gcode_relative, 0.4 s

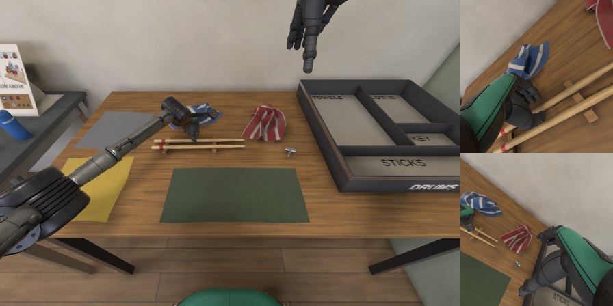R 510 -139 396, 0 0 -100, 100 0 0, 96, tips 15 -12 123, 21 106 124, 4 106 125, -13 107 122, -28 104 102. L 658 136 37, 0 0 -100, -100 -2 0, 24, tips 15 -27 124, 21 -66 125, 4 -66 125, -12 -67 122, -27 -69 109. Base. Head 0 43. Camera 120 0 535, 67 0 -74, 0 -100 0

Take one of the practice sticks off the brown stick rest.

T2 G91 G1 X-0.2 Y-0.1 Z-12.3 A0.0 B0.0 C0.0 S24.0
